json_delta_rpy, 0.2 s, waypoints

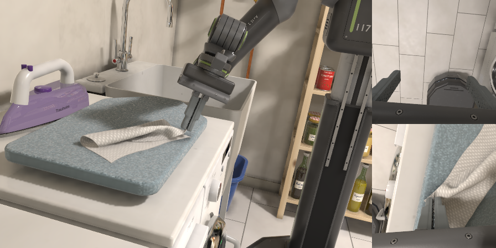R 465 -415 75, 26 -23 -94, 29 -91 30, 2. L 641 234 81, 0 0 -100, 0 -100 0, 110. Camera 1178 -245 334, -92 -22 -33, -28 95 11

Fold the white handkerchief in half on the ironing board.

{"right": {"position": {"x": 0.2, "y": -0.2, "z": -9.1}, "rotation": {"roll": -0.1, "pitch": -0.2, "yaw": -0.1}, "grip": 0.22}, "left": {"position": {"x": -0.1, "y": -0.2, "z": 0.1}, "rotation": {"roll": 0.0, "pitch": -0.1, "yaw": 0.0}}}
